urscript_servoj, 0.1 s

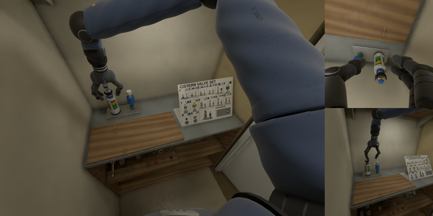R joints 115 7 -107 100 -67 10 85, 745 172 1103, 21 9 -97, -16 99 6, 63, tips 0 -43 177, 15 42 178, -15 42 178. Torso joints 723. Camera 138 -19 1542, 70 -14 -70, -19 -98 0
servoj([2.0147, 0.1215, -1.8745, 1.7440, -1.1686, 0.1716, 1.4863])
rq_move(150)
set_thumb([0.000, -0.043, 0.177])
set_index([0.015, 0.042, 0.178])
set_middle([-0.015, 0.042, 0.178])
set_torso([0.723])

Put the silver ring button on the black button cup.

servoj([2.0378, 0.1034, -1.8781, 1.7791, -1.1992, 0.1603, 1.5024])
